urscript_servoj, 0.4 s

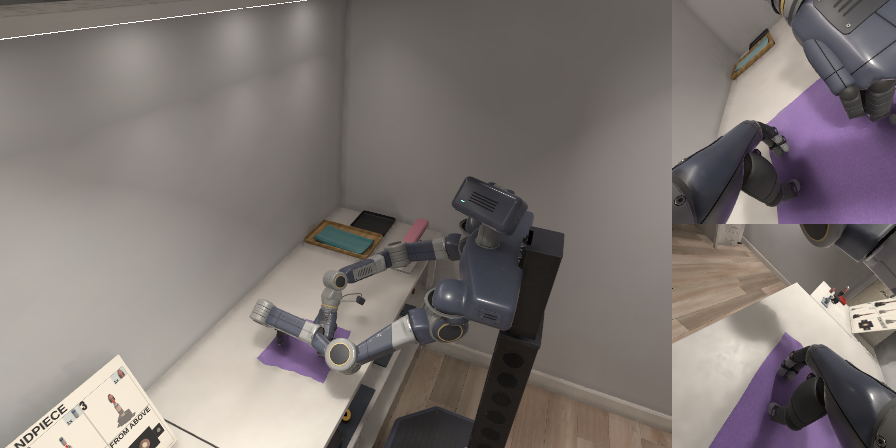R joints -3 65 -74 61 85 -62 -44, 458 167 16, 0 0 -100, -13 99 0, 41, tips 15 19 124, 24 75 125, 6 75 125, -10 40 66, -21 39 59. L joints 26 67 -58 38 88 -81 -80, 618 189 15, 1 0 -100, -13 99 0, 42, tips 15 -18 124, 23 -76 125, 6 -75 125, -10 -40 66, -21 -39 59. Torso joints 522. Base. Camera -29 1184 1179, 36 -78 -51, -90 -43 2
servoj([-0.0565, 1.1294, -1.2832, 1.0603, 1.4761, -1.0808, -0.7607]) # right
rq_move(146) # right
set_thumb([0.015, 0.019, 0.124]) # right
set_index([0.024, 0.075, 0.125]) # right
set_middle([0.006, 0.075, 0.125]) # right
set_ring([-0.010, 0.040, 0.066]) # right
set_little([-0.021, 0.039, 0.059]) # right
servoj([0.4605, 1.1668, -1.0158, 0.6666, 1.5292, -1.4221, -1.4007]) # left
rq_move(143) # left
set_thumb([0.015, -0.018, 0.124]) # left
set_index([0.023, -0.076, 0.125]) # left
set_middle([0.006, -0.075, 0.125]) # left
set_ring([-0.010, -0.040, 0.066]) # left
set_little([-0.021, -0.039, 0.059]) # left
set_torso([0.522])
set_base([0.000, 0.000, 0.0000])

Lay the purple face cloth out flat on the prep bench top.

rq_move(182) # right
set_thumb([0.015, 0.024, 0.124]) # right
set_index([0.024, 0.067, 0.125]) # right
set_middle([0.006, 0.067, 0.125]) # right
rq_move(175) # left
set_thumb([0.015, -0.024, 0.124]) # left
set_index([0.023, -0.069, 0.125]) # left
set_middle([0.006, -0.069, 0.125]) # left
set_ring([-0.010, -0.040, 0.067]) # left
set_base([0.000, 0.000, 0.0004])
